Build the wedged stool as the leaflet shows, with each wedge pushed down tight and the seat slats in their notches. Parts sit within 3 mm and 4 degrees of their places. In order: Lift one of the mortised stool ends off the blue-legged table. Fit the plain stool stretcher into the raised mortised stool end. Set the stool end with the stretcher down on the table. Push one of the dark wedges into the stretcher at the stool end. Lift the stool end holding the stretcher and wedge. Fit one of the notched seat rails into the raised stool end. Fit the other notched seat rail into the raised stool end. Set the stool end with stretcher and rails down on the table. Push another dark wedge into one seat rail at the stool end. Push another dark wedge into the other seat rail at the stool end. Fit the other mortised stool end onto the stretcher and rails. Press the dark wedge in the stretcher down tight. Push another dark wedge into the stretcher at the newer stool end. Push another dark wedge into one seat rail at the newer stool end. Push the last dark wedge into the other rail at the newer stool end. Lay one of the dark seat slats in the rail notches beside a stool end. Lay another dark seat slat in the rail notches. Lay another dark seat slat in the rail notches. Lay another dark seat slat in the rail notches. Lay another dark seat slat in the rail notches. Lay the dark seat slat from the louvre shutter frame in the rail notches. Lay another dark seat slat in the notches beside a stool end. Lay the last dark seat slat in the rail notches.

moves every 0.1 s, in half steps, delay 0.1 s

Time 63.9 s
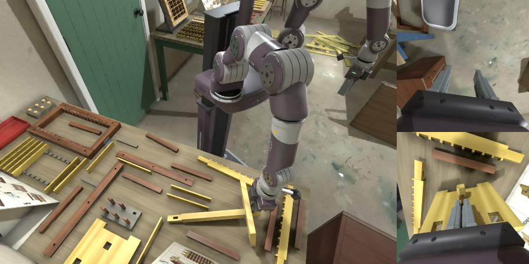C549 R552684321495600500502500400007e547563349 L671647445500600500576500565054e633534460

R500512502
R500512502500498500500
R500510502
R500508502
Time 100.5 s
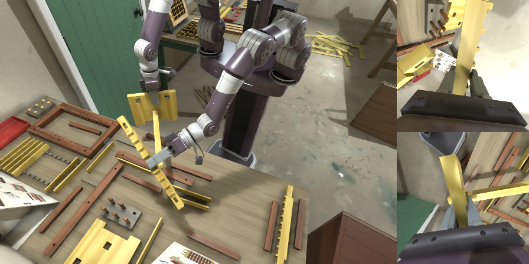C549 R454649423500600499520499402023e485540459 L459645343416530456506422437035e541574397

L457486568442540505500
L463488565442536507500
L469494565446528508500
L475504566457520509500
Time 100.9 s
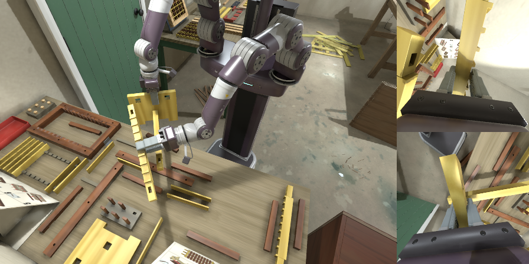C549 R454649423500600499520499402023e485540459 L449643356405513473494403475035e538581398

L483506560471512508500
L488502549484506505500
L495500535494502502500
L500498520
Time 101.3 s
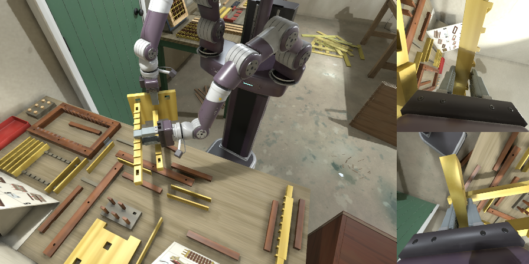C549 R454649423500600499520499402023e485540459 L445644368402502481498400499035e535586402

L503498508
hold
hold
hold
hold
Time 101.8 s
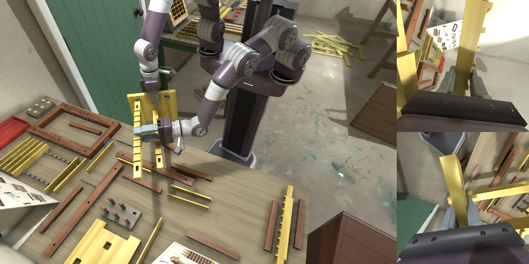C549 R454649423500600499520499402023e485540459 L444644370402502481498400499035e535586403

hold
L504496504
hold
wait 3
L502496506
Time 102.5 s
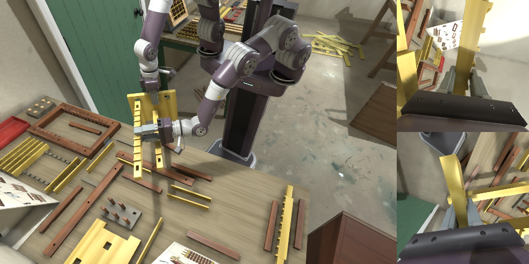C549 R454649423500600499520499402023e485540459 L444644370402502481498400499035e535586403

L501496512
L501496512498500502500
L501496512
L503496510500500502500
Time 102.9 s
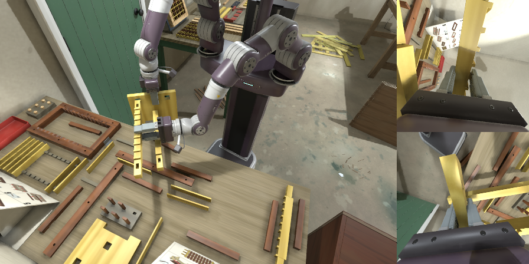C549 R454649424500600499520499402023e485540459 L444644372402501481499400500035e534586404

L503496510
L501496512
L501498512
L501498512
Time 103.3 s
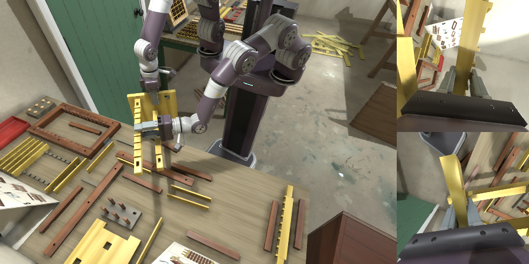C549 R454649423500600499520499402023e485540459 L444643374402501481499400499035e534586405

L499498514
L499498512
L501498512
L501498512
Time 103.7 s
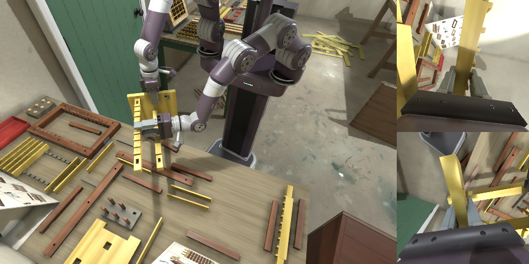C549 R454649423500600499520499402023e485540459 L443644377402501481499400499035e533586407

L501496512
L501496512
L501498514
L501498512
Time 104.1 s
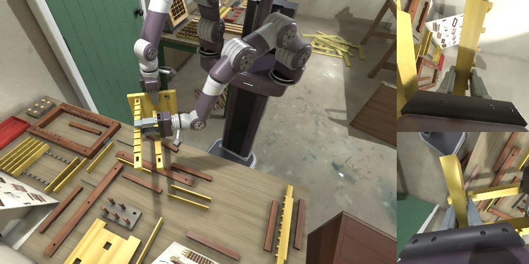C549 R454649423500600499520499402023e485540459 L443644379402501481499400499035e533585408

L501496512
L501496512
L501496512
L501496512
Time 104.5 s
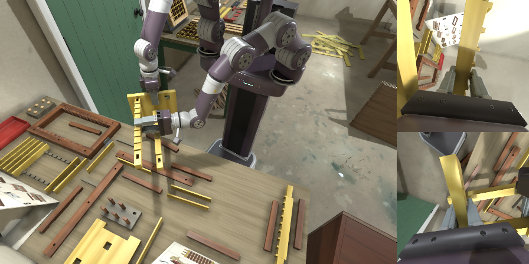C549 R454649423500600499520499402023e485540459 L442644381402501481499400499035e532585410

L501496512
L501496512
L501496512
L501498512
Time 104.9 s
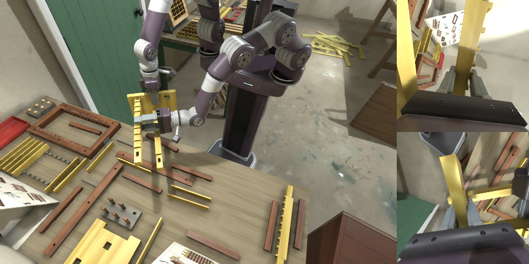C549 R454649423500600499520499402023e485540459 L442643384402501481499400499035e532585411

L501498512
L503498512
L503498514
L501498514
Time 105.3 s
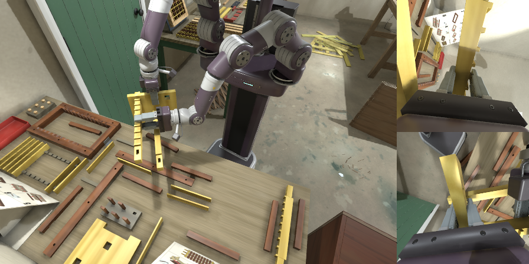C549 R454649424500600499520499402023e485540459 L441644386402501481499400499035e531584412

L501496514
L501496512
L501496512
L501496508
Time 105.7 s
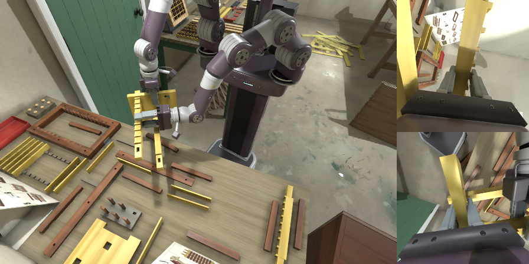C549 R454649424500600500519499402023e485540459 L441644388402501480499400499035e531584414

hold
hold
L502502504500502500519
L502506504
L502508502
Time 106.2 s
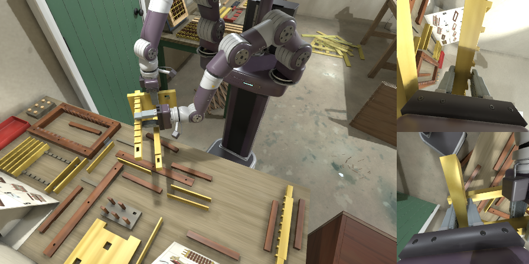C549 R454649424500600500519499402023e485540459 L441644389402501481499400500053e531584414

hold
hold
hold
L512498503
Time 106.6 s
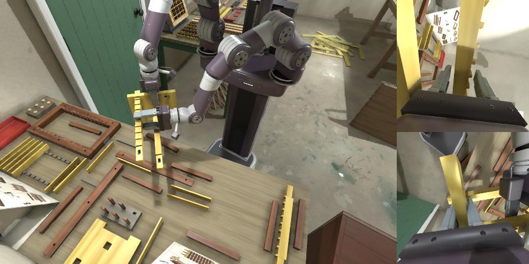C549 R454649424500600500520500402023e485540459 L440645389402501481499400499054e531586414

L525498506
L543496509502498502500
L555496508504498502500
L554488492512496499500
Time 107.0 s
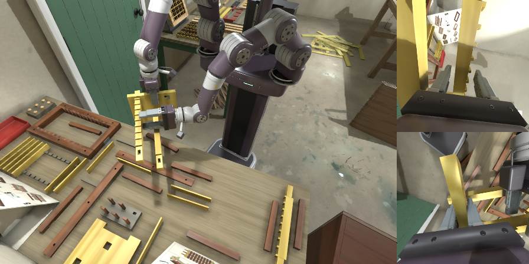C549 R454649424501600500520500402023e485540459 L446645390402501480499400498054e532584414

L546484470524492498492
L535490441540484497500
L528500418554478498500
L526508404560472499500
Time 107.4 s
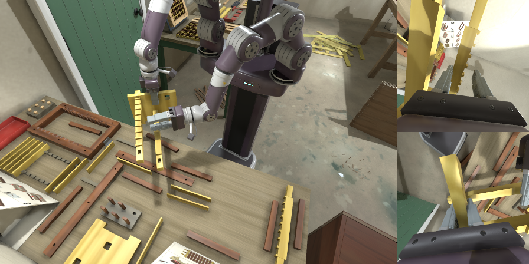C549 R454649424500600500520500402023e485540459 L455644382404508474498403477046e536577412

L532514399562466501500
L540518400562462503500
L546520404561460505500
L551520408559458507500
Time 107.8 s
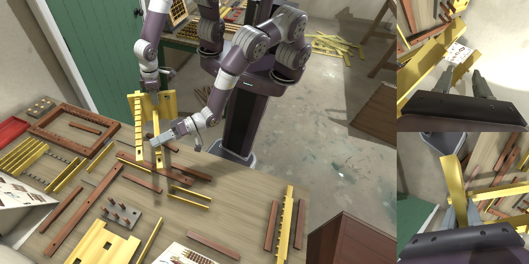C549 R454649423500600500520500402023e485540459 L461647361412523458510423437046e540574405

R502494502 L555518411557456509500
R502492506498494502500 L559516413555456512500
R501488514498488502500 L562512417553454514500
R498480528498476500500 L564510423553452516500
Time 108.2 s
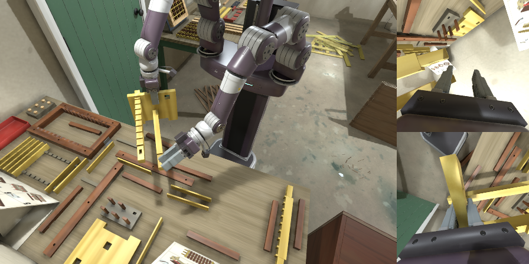C549 R454649424500600500523500403023e485540460 L472651342425537445537455419046e543572399

R495474541498466500500 L565510433551452516500
R494470551498458502500 L567508438550452518500
R495468557500452502500 L570508442548452520500
R495466559500450500500 L572508446548450522500
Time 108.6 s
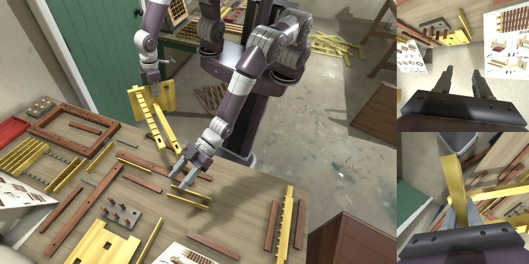C549 R453644433500600499548499412023e487536466 L485654327439550438568492427046e548569394

R493466559500450500500 L570510452548450522500
R494468555498454502500 L569508458544450523500
R496470548498458502500 L571508462542448523500
R499476536500470500500 L574506466542448525500
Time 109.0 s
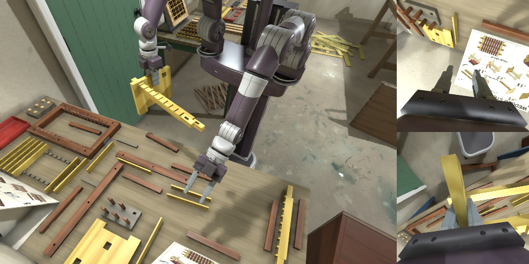C549 R451638444499600499576500435023e490531474 L499656317453563438587525458046e553567389

R500484524500480500500 L576506468540446525500
R501490512500490500500 L576504470538444525500
L574504476538444523500
R502496502 L577500480536444523500
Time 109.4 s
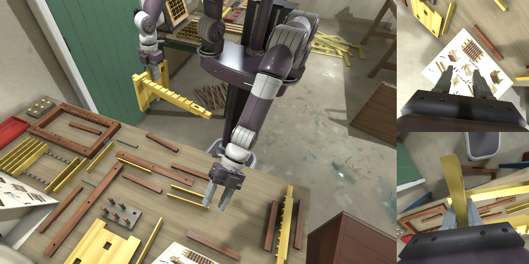C549 R451636449499600500584501445023e492529478 L514658310465573442588547505046e559565385

L577498482534442523500
R502496502498500498500 L577498484532440524500
Re498498500 L577498488532440522500e529494486
L577498490530440520500e529498490
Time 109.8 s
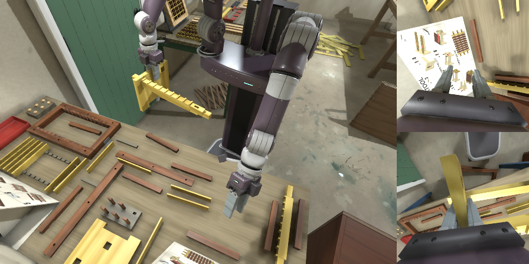C549 R451636449499600500584500445023e492529478 L529658306475582448567553552046e564563382

Re498502500 L576494492528438520500e529492486
L574492498528436518500
L574492502528436518500
L575490504525436516500
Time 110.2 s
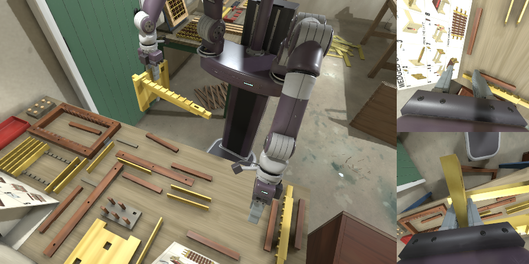C549 R451636449499600500584500445023e492529478 L544657305484589457528545585046e570561380

L573490506523436516500
L571494508523434514500
L569500511523434512500
L569520515523434510500
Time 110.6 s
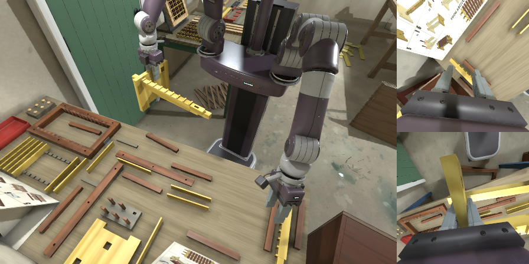C549 R451636449499600500584500445023e492530478 L559656306491594468480530593046e577559378

L568546519525434510500
L566574519525432508500
L566594519525432506500
L562602523524434504500
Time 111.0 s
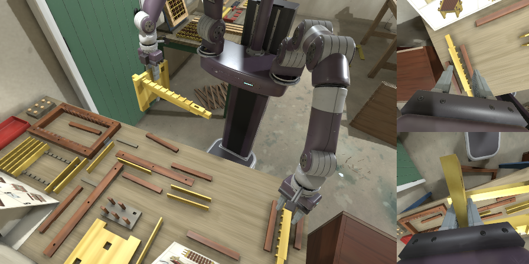C549 R451636449499600499584500445023e492530478 L573667309497599483436511576046e582565373

L558598523522438502500
L546586522518450501500
L534572519512466499500
L519552513506480498500
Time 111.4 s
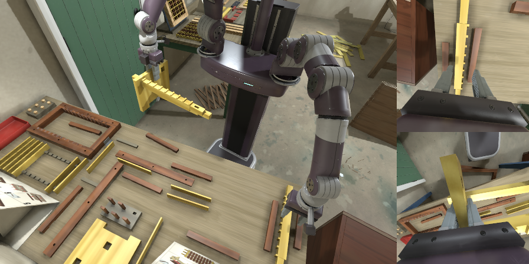C549 R451636449499600500584500445023e492529478 L584687313499600499411500545046e588582366

L508532505
L502514502
hold
L500498502
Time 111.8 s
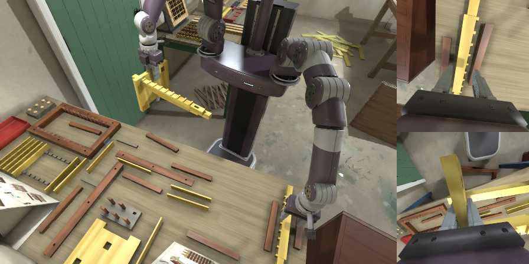C549 R451636449499600500584500445023e492529478 L586694314500600500408500540046e589589365

hold
R500496502498500498500
hold
hold
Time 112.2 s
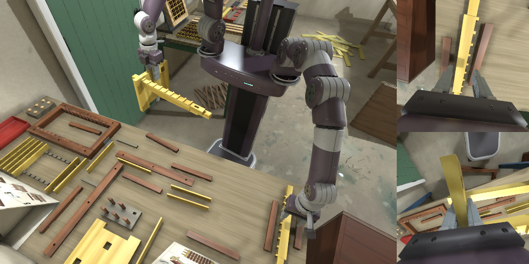C549 R451636449500600500584500445023e492530478 L586694314500600500408500540046e589589365

hold
hold
hold
R500494504 L498498502
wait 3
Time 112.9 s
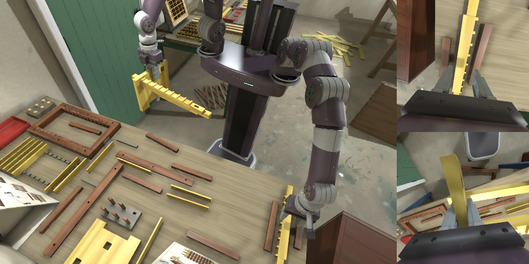C549 R450636449500600499584500445023e492529478 L586694314500600500408500540046e589589365

L500506502
L500518502
L502538502500498502500
L504550504
L504548502
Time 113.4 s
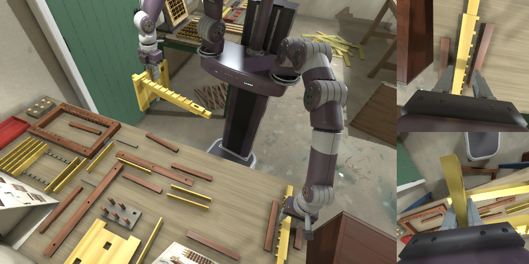C549 R450636449500600499584500445023e491529478 L586698314500600500408500539046e589593364

L504538500
L502530502
L500524504
L498522502
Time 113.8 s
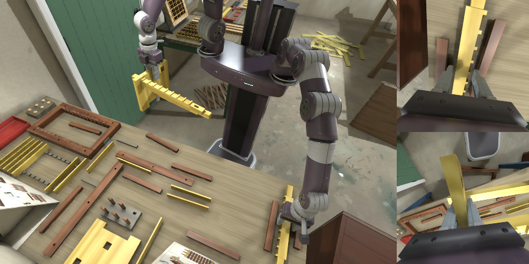C549 R451636449499600499584500445023e492529478 L586707314499600501408499539046e589602364

L498522502
L498516502
hold
L500498500
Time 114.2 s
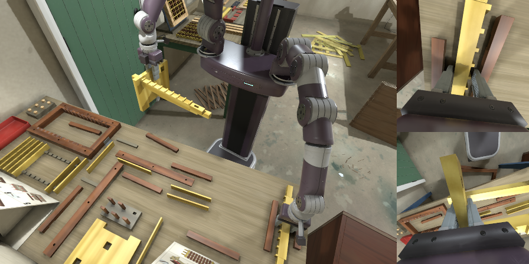C549 R450636449500600499584500445023e491529478 L586712314499600501408499539046e589606364

L500498502500500500460
L500498502500500500460
L500498502498500500463
hold
